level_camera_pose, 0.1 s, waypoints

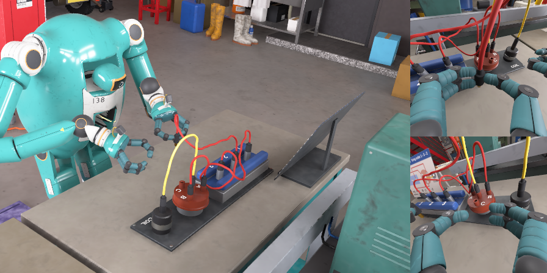R -98 767 1297, 92 33 -21, -30 25 -92, 32, tips 0 -25 130, 12 24 130, -12 24 130. L -19 746 1428, 48 44 -76, -85 5 -52, 11, tips 0 16 130, 12 -12 130, -12 -12 130. Base. Camera 922, 4 45 89, 100 -10 0
R475692574592533479470525408032t500500500i500500500m500500500 L495686607548544424415505448011t500500500i500500500m500500500 B500500500

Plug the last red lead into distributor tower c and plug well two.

R466691563592533479471523407033m500501500 L491688594551542425416503445000t500490494i500506498m500512493
